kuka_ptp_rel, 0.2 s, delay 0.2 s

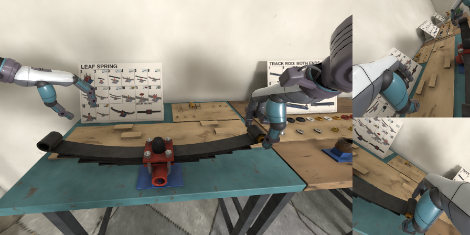R joints 126 73 -63 140 76 -92 65, 567 -259 152, 0 0 -100, 100 -2 0, 47, tips 21 12 153, 21 105 155, 9 54 93. L joints -22 105 71 110 116 -47 -19, 718 298 169, 17 -20 -97, -63 73 -26, 57, tips 21 -19 153, 30 -97 155, 6 -96 155. Torso joints 265. Base. Head -4 31. Camera 272 -6 386, 85 -6 -52, -7 -100 0

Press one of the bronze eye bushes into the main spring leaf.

R: GRIP(35.2)
R: SET_thumb({thumb_x 0.0, thumb_y 1.2, thumb_z 0.0})
R: SET_index({index_x 0.0, index_y -2.7, index_z 0.0})
L: GRIP(56.7)
